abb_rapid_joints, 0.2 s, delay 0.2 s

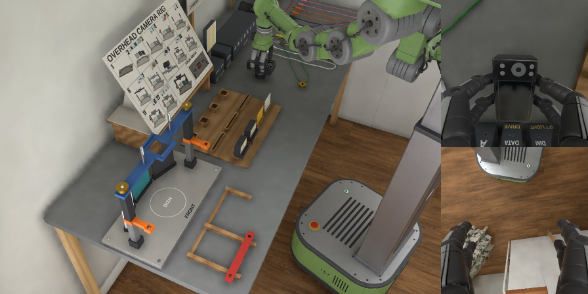R joints 89 -53 40 115 134 128 35, 85 -369 69, 0 0 -100, 98 17 0, 126, tips 18 -74 147, 18 74 147, -18 74 147, -18 -74 147. L joints -21 37 9 44 144 110 93, 599 -2 56, 0 0 -100, -31 95 0, 52, tips 18 33 146, 18 -34 146, -18 -34 146, -18 33 146. Torso joints 726. Base. Camera -270 1170 1133, 46 -50 -73, -73 -68 0
T_ROB_R: MoveAbsJ [88.8,-52.7,40.2,114.9,133.8,128.5,35.2], vmax, fine, tool0;
T_ROB_R: g_MoveTo 126.1;
T_ROB_R: Set_thumb [18.4,-73.9,146.7];
T_ROB_R: Set_index [18.4,73.7,146.7];
T_ROB_R: Set_middle [-18.4,73.7,146.7];
T_ROB_R: Set_ring [-18.4,-73.7,146.7];
T_ROB_L: MoveAbsJ [-21.0,37.3,9.0,44.4,144.2,110.4,93.3], vmax, fine, tool0;
T_ROB_L: g_MoveTo 51.6;
T_ROB_L: Set_thumb [18.4,33.4,146.0];
T_ROB_L: Set_index [18.4,-34.1,146.1];
T_ROB_L: Set_middle [-18.4,-34.3,146.2];
T_ROB_L: Set_ring [-18.4,33.3,146.0];
Set_torso [726.1];
Set_base [0.0,0.0,0.0];

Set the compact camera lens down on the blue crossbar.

T_ROB_R: MoveAbsJ [88.9,-52.6,40.2,114.9,133.9,128.4,35.1], vmax, fine, tool0;
T_ROB_R: Set_middle [-18.4,73.6,146.7];
T_ROB_R: Set_ring [-18.4,-73.6,146.7];
T_ROB_L: MoveAbsJ [-21.1,37.0,9.5,44.8,143.8,111.2,92.9], vmax, fine, tool0;
T_ROB_L: g_MoveTo 36.6;
T_ROB_L: Set_thumb [18.4,9.4,138.4];
T_ROB_L: Set_index [18.4,1.3,133.4];
T_ROB_L: Set_middle [-18.4,1.1,133.6];
T_ROB_L: Set_ring [-18.4,-1.6,133.7];
Set_base [0.0,-0.1,0.0];
